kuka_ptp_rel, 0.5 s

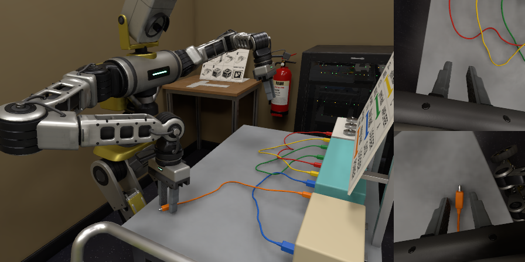R joints 81 69 -95 127 78 -86 166, 329 -276 865, -3 -9 -100, -96 29 1, 32. L joints 129 69 -118 121 93 -81 50, 415 294 1028, 29 1 -96, 1 -100 -1, 25. Torso joints 391. Base. Camera 701 -727 1292, -49 79 -37, 86 51 -3

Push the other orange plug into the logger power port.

R: PTP_REL {A1 -0.05, A2 0.08, A3 -0.03, A4 -0.04, A5 -0.06, A6 0.07, A7 -0.10}
R: GRIP(2.7)
